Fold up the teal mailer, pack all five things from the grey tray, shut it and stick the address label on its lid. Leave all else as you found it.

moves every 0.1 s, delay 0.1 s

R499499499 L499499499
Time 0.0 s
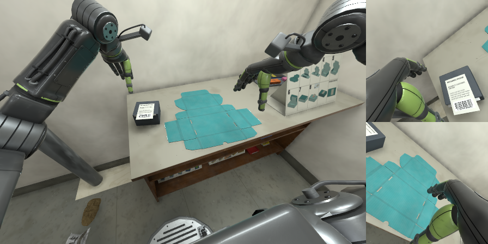C544 R553556336500600500469500595096t515488623i521606624m504606625r487607622l472604602e622527272 L449557363500600500531500405096t515512623i521394624m504394625r487393622l472396602e413548290 E482544

R499496499 L499496499
R499490498e500492500 L500490498e501491500
R500482498e501484500 L500482498e500483500
R500475499e500478500 L499475499e501477500
R499473499e499476500 L499474499e502476500
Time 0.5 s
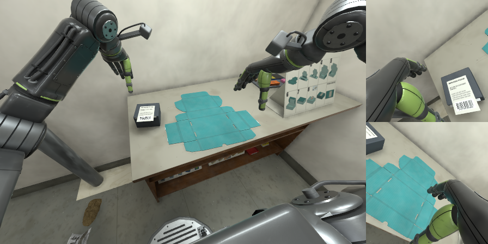C544 R553555336500600500469500595096t515488623i521606624m504606625r487607622l472604602e622528271 L449556363500600500531500405096t515512623i521394624m504394625r487393622l472396602e413549290 E482544

R499475499e499478500 L499476498e501478500
R499479499e500481500 L499478498e501480500
R499481498e501483500 L499481499e501482500
R499481498e501483500 L500481499e501482500
R499485499e502485501 L500485499e499484500
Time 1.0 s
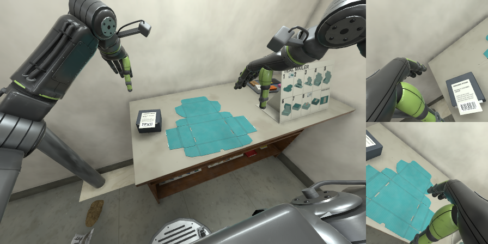C544 R553554336500600500469500595096t515488623i521606624m504606625r487607622l472604602e622526271 L449555363500600500531500405096t515512623i521394624m504394625r487393622l472396602e414548290 E482544

R499492499 L500492498
hold
hold
L499497498
hold
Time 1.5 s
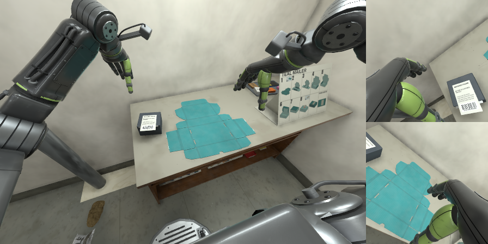C544 R553555336500600500469500595096t515488623i521606624m504606625r487607622l472604602e622526271 L449557363500600500531500405096t515512623i521394624m504394625r487393622l472396602e413547289 E482544

L499498499
B499496500
B498488500
B497478500
B495468499
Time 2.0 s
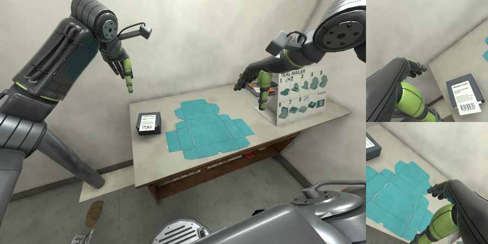C544 R554555336501600500469500595096t515488623i521606624m504606625r487607622l472604602e623526271 L450557363500600500531500405096t515512623i521394624m504394625r487393622l472396602e414547290 E482544

B493460499
B492454500
B492449500
B492445499
B491443499
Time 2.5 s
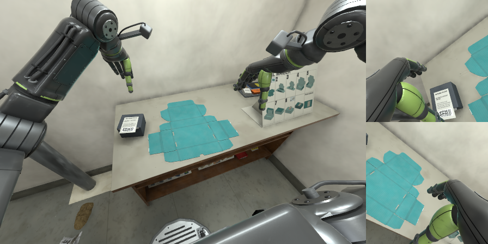C544 R553555336500600500469500595096t515488623i521606624m504606625r487607622l472604602e619527271 L450556363500600500531500405096t515512623i521394624m504394625r487393622l472396602e411547289 E482544

R500499499 B491443499
B491445499
B492449499
B493453500
B494459500
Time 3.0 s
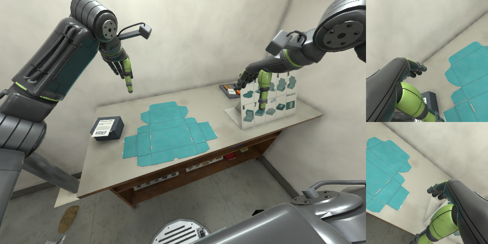C544 R553555336500600500469500595096t515488623i521606624m504606625r487607622l472604602e619526271 L449556363500600500531500405096t515512623i521394624m504394625r487393622l472396602e410547289 E482544

B495467500
B496476500
B497485500
hold
hold
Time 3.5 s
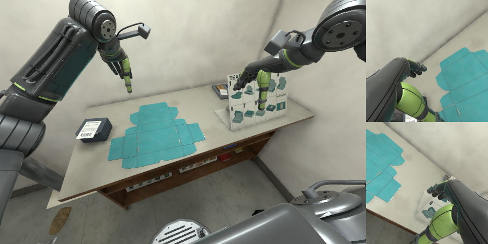C544 R552555336500600500469500595096t515488623i521606624m504606625r487607622l472604602e620525271 L448556362500600500531500405096t515512623i521394624m504394625r487393622l472396602e411547289 E482544

hold
hold
hold
hold
hold
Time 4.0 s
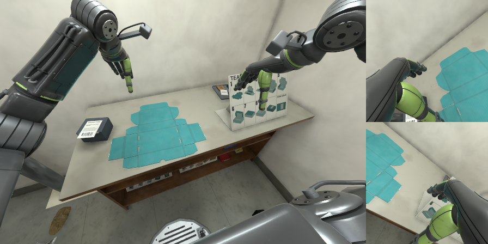C544 R553555336500600500469500595096t515488623i521606624m504606625r487607622l472604602e622526271 L449556363500600500531500405096t515512623i521394624m504394625r487393622l472396602e413547289 E482544

L498499498
hold
hold
E503501
E519506
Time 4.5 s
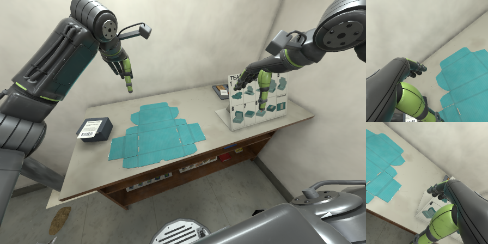C544 R553555336500600500469500595096t515488623i521606624m504606625r487607622l472604602e622526271 L449556363500600500531500405096t515512623i521394624m504394625r487393622l472396602e413547290 E482544

E541513
E556518
E551516
hold
hold
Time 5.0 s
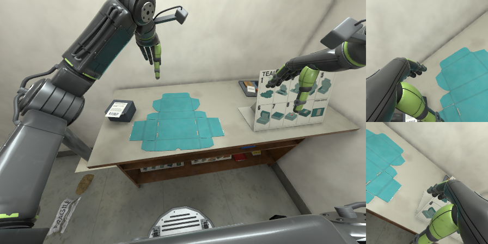C548 R574554323500600500490500600096t515488623i521606624m504606625r487607622l472604602e628525245 L478555371500600500510500400096t515512623i521394624m504394625r487393622l472396602e428546307 E494548

hold
hold
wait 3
Lt505497501i500497499m500499500
Lt534476501i501487494m500492499r500497499
Lt557446489i503478488m500478495r499488496l498496497
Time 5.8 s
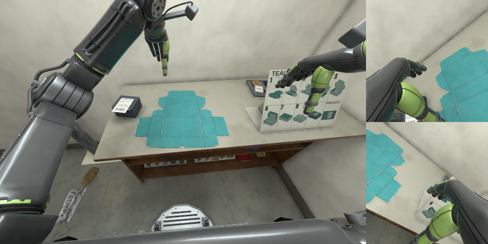C549 R577554321500600500493500600096t515488623i521606624m504606625r487607622l472604602e628525242 L483555372500600500507500400096t519510624i521392624m504393625r487393622l472396602e430546310 E496549

Lt552421469i505469477m500465486r497476488l494493495
Lt514413454m500469484r496473484l491487489
Lt484435462m500481487r497481487l491485486
Lm501490491r498490492l494489489
Lt487490496i499499499m500496496
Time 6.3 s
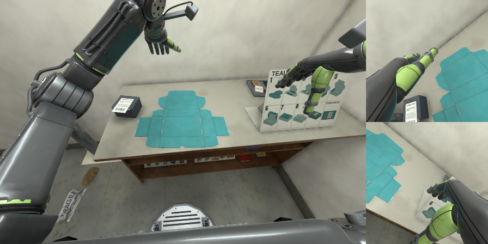C549 R577554321500600500493500600096t515488623i521606624m504606625r487607622l472604602e628525242 L483555372500600500507500400031t566403578i526362604m504353608r483362605l463384593e430546310 E496549

Lt496506506i494520515m500519512r500508505l498498498
Lt494521512i491553525m499567518r502545518l501520511
Lt484534511i493576519m501598487r505586499l509560509
Lt472543501i498565505m502579458r506584461l515575480
Lt473537493m502537457r505549447l513553457
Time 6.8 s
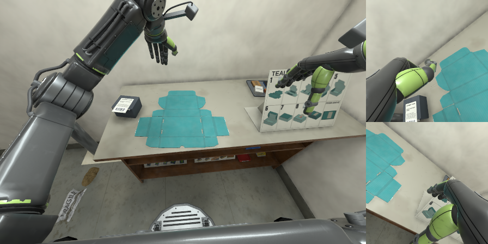C549 R577554321500600500493500600096t515488623i521606624m504606625r487607622l472604602e628525242 L483555372500600500507500400000t547424588i516427629m504438611r486431614l467426605e430546310 E496549

Lt481522494i501514497l509518465
Lt491510498i500505498m501502493l503502486
Lt495502497i500503499m500500495r500500497l501500495
L499502498500502500500t497502499l500500496
L498509496500506500500t498502498i500501500r500500499e489502498
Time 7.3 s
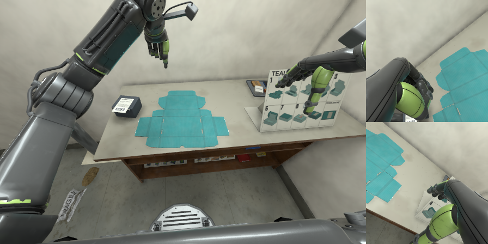C549 R577554321500600500493500600096t515488623i521606624m504606625r487607622l472604602e628525242 L483555372500600500506500400000t523454582i517451625m506457576r490460567l478462561e430546310 E496549

L498518495500510500500i500501500
L497524493500513500500e481516496
L498528492500515499500
L499527493500515499500
L501527494500515500500
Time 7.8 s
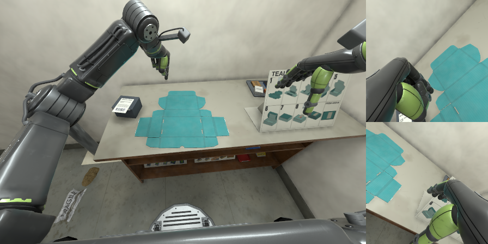C549 R577554321500600500493500600096t515488623i521606624m504606625r487607622l472604602e629525242 L482567369500600500484500401000t521456580i517452625m506457574r490460566l478461560e422553308 E496549

L502527494500515500500
L501528493500516499500
L499527493500516499500
L498526493500515500500
L499527493500515500500
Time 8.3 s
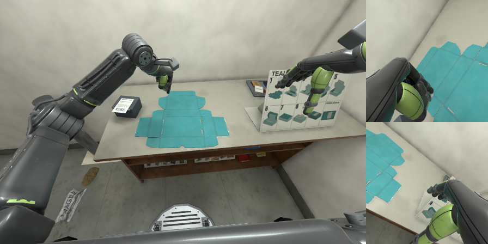C549 R577554321500600500493500600096t515488623i521606624m504606625r487607622l472604602e629525242 L483583366500600500457500410000t521456580i517452624m506457574r490460566l478461560e416564305 E496549

L500528494500515500500
L500528493500515499500
L500527493500515499500
L500527494500515500500
L500527494500515500500
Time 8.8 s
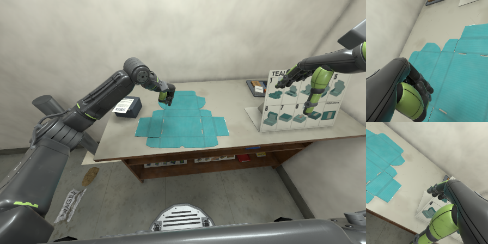C549 R577554321500600500493500600096t515488623i521606624m504606625r487607622l472604602e629525242 L484598363500600500433500426000t521456580i517452624m506457574r490460566l478461560e412574301 E496549

L500527494500515500500
L500527494500516500500
L499527494500516499500
L499527493500515499500
L499528493500515500500
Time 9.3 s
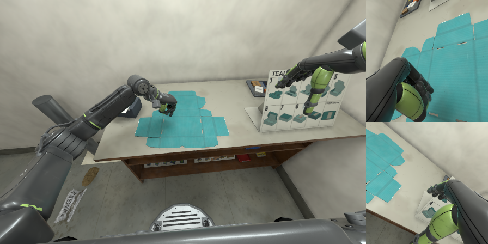C549 R577554321500600500493500600096t515488623i521606624m504606625r487607622l472604602e629525242 L484613361500600500414500449000t521456580i517452624m506457574r490460566l478461560e411581298 E496549

L500524494500513500500
L500517495500510500500
L499509497501506500500
hold
hold
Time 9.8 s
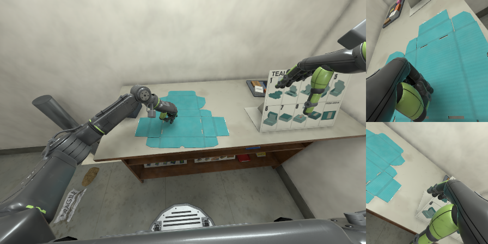C549 R577554321500600500493500600096t515488623i521606624m504606625r487607622l472604602e629525242 L484624358500600500406500465000t521456580i517452624m506457574r490460566l478461560e412586296 E496549

hold
hold
hold
L498498498
hold
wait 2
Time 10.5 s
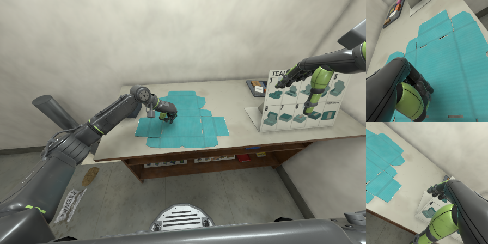C549 R577554321500600500493500600096t515488623i521606624m504606625r487607622l472604602e629525242 L484623358500600500406500465000t521456580i517452624m506457574r490460566l478461560e412586296 E496549

Rm500499500
Ri498500500m500485500r500492501l500499501
Ri496500500m500453485r500462496l502480507
Ri495500500m501445465r502437471l505448498
Rm502460454r502448450l507438471
Ri498500500m502484465r502475452l505460452
Rr501496474l502488464
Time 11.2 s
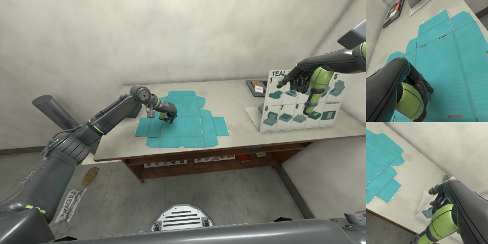C549 R577554321500600500493500600073t515488623i516604624m505548591r489544593l477551599e629525242 L484623358500600500406500465000t521456580i517452624m506457574r490460566l478461560e412586296 E496549

Rl500501483
hold
Rr500500499
R500501499500501501500l500500499
R503504500500502501500
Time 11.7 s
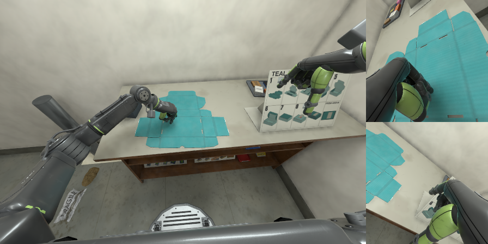C549 R577554321500600500493500600072t515488623i515606624m506544575r490540567l478539561e629525242 L484623358500600500406500465000t521456580i517452624m506457574r490460566l478461560e412586296 E496549

R505507501499504502500
R507511501498505503500
R508515502498506504500e504516501
R507519502498507505500
R506523503497508505500
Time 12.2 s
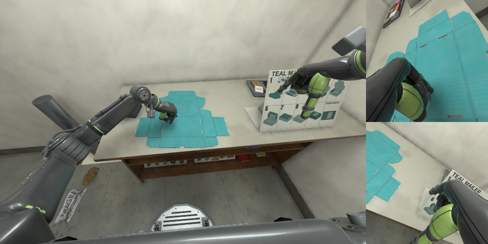C549 R581559322495600498501502600072t515488623i515606624m506544575r490540567l478539560e631531242 L484623358500600500406500465000t521456580i517452624m506457574r490460566l478461560e412586296 E496549

R505526504497508506500
R502530505496508506500
R497533506495508506500e502525511
R492536506495508505500
R485537506495507505500e498533519 L499499499e500499500
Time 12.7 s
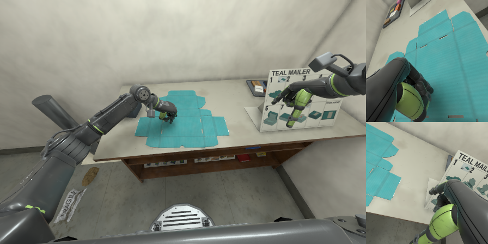C549 R582574325482598492515511598072t515488623i515606624m506544575r490540567l478539560e633546247 L484623358500600500406500465000t521456580i517452624m506457574r490460566l478461560e412586296 E496549

R479537507495506505500
R472537508496504504500e492532528
R466537507496503502500e489531532
R461532507497501501500e485527535
R456529506498500500500e482524537
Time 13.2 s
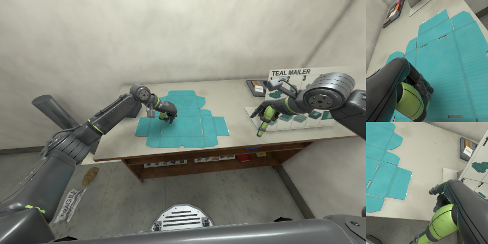C549 R570595329473595486523521595072t515488623i515606624m506544575r490540567l478539560e630563260 L484623358500600500406500465000t521456580i517452624m506457574r490460566l478461560e412586296 E496549

R453525504499499499500e479519538
R452522502501498497500e477515539
R452518501503497496500e474510540
R452514499504496495500e472506539
R454511497505495494500e470501537
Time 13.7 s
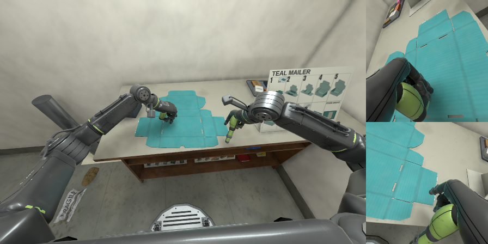C549 R545609332477596484521521595072t515488623i515606624m506544575r490540567l478539560e618573281 L484623358500600500406500465000t521456580i517452624m506457574r490460566l478461560e412586296 E496549

R457509496507495494500e470497535
R461507495508495494500e470494532
R465504495509495494500e471491530
R470502495510494495500e472488525
R474502495510494495500e473488522
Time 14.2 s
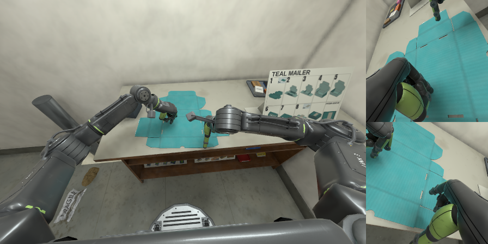C549 R524614331489599496514506599072t515488623i515606624m506544575r490540567l478539560e602572299 L484623358500600500406500465000t521456580i517452624m506457574r490460566l478461560e412586296 E496549

R478500495510495495500e474487519
R481500496509496495500e476487517
R485500497508496496500e479487513
R488500497507496497500e483489510
R491499497506496498500e486491507
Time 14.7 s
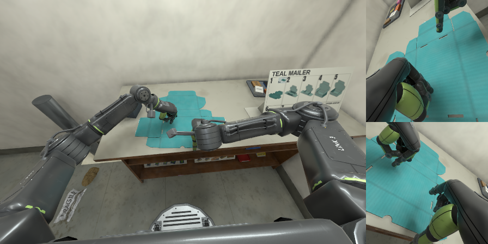C549 R513615330498599512505488599072t515488623i515606624m506544575r490540567l478539560e589565309 L484623358500600500406500465000t521456580i517452624m506457574r490460566l478461560e412586296 E496549

R493499497505497498500
R496498498504499499500e492495504
R498499499
R499499499
R500499499500499500500
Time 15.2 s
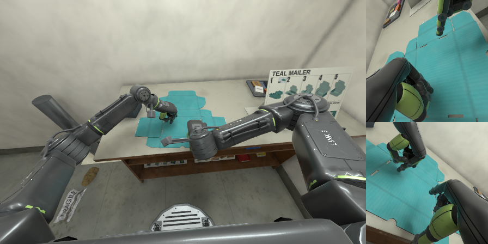C549 R510615329500598521500479598072t515488623i515606624m506544575r490540567l478539560e583561312 L484623358500600500406500465000t521456580i517452624m506457574r490460566l478461560e412586296 E496549

hold
hold
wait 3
R500498498
hold
hold
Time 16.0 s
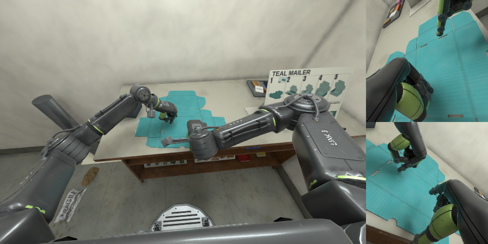C549 R510615329500598521499479598072t515488623i515606624m506544575r490540567l478539560e584561312 L484623358500600500406500465000t521456580i517452624m506457574r490460566l478461560e412586296 E496549

hold
L500500499
L501502499
L501503499
L500504499
L499505499
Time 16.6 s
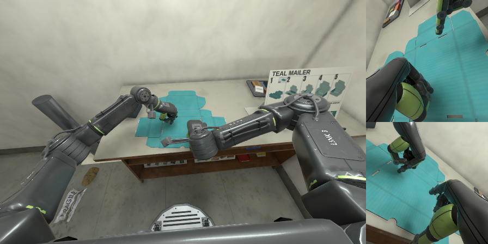C549 R509615329500598521499479598072t515488623i515606624m506544575r490540567l478539560e584561312 L484624358500600500406500465000t521456580i517452624m506457574r490460566l478461560e412586296 E496549

L499505498
L499505498
L499505498
L498505499
L499504500
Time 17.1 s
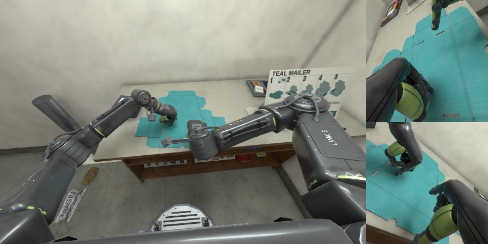C549 R509615329500598521499479598072t515488623i515606624m506544575r490540567l478539560e584561312 L484628358500600500406500465000t521456580i517452624m506457574r490460566l478461560e412588295 E496549

L500504500
L501504499
L501506498
L500506498i500497501
L500499499500500500500i499496501
hold
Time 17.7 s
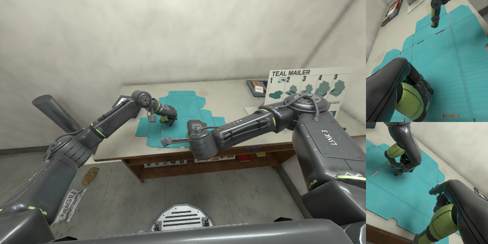C549 R509615329500598521499479598072t515488623i515606624m506544575r490540567l478539560e584561313 L484629358501600501406501465000t521456580i518455624m506457574r490460566l478461560e413589295 E496549

L500499499
hold
hold
hold
R500502499t500503501i500497501 L500499498499501501500i499496501
R500505500t500512501i500489501
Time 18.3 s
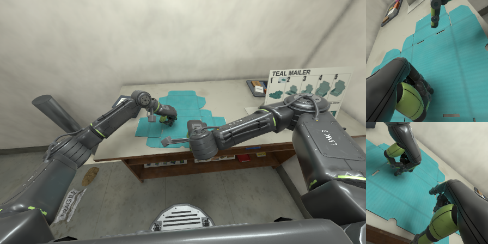C549 R509615329500598521499479598072t515488623i515606624m506544575r490540567l478539560e584561312 L484629358501600501406501465000t521456580i517454624m506457574r490460566l478461560e412589294 E496549

R500508500i500489501
R499510499t500511500i500487497 L500499499i499495502
R499510499t500509495i500487488
R500509499t500511489i500486483
R501510499t501512483i501490486
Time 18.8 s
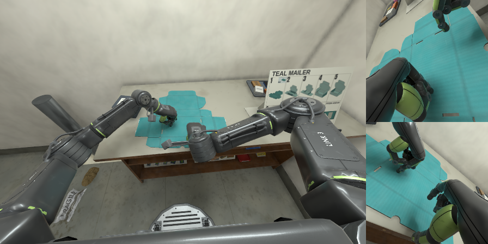C549 R509619329500598521499479598046t515504624i515586621m506544575r490540567l478539560e583564312 L484629358500600500406500466000t521456580i517453624m506457574r490460566l478461560e413588295 E496549

R501510499t501510487i501497494
R501508499t500505493i500498499
R500505499t500503498
R500502499t500502499i501495499m500500499r500500499l501500499
R500500499i500499500 Li499496501
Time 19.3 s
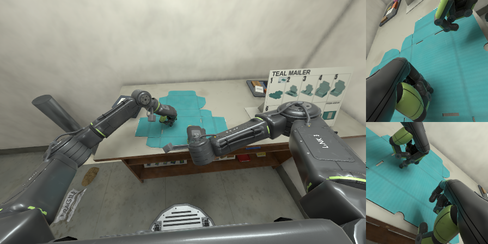C549 R509624329500598521499479598028t516517607i516576608m506544575r490540567l478539560e583567311 L484628358500600500406500466000t521456580i517452624m506457574r490460566l478461560e413588295 E496549

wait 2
Rm500500501 L500501499i499495501
L500503499
Rt500499500 L500504499
Li499494502
L499505499
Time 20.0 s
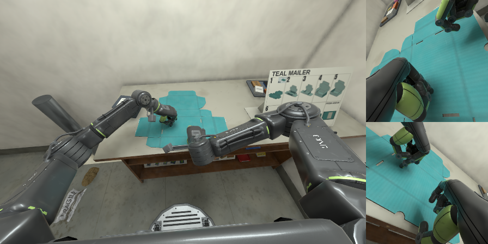C549 R509625329500598521499479598025t516519606i516575608m506544575r490540566l479539559e583568312 L484629358500600500406500466000t521456580i517454624m506457574r490460566l478461560e413588295 E496549

Li499493502
L499506499
Li499493502
Li499492502
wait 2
R499502499499500500500 Li498491502
R499504499497500500500 L499506498
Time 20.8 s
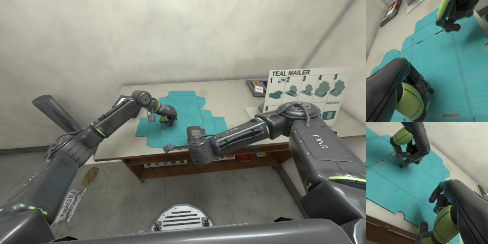C549 R509625330500598521499479598026t517518606i516575608m506544575r490540566l479539559e583568312 L484629358500600500406500466000t521456580i518454624m506457574r490460566l478461560e413588295 E496549

R498506500496500500500e499499501
R498508500495500500500 Li498490502
R497509500495500500500
R497508500495500500500
R498506500496500500500 Li498489502
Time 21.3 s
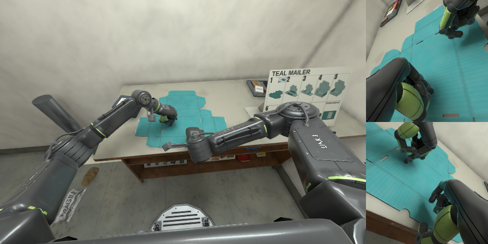C549 R508628329500599513499487599026t517518606i516575608m506544575r490540566l479539559e583568312 L484628358500600500406501466000t521456580i517454624m506457574r490460566l478461560e413588295 E496549

R499504499497500500500
R499502499
Li498488503
Li498487503
hold
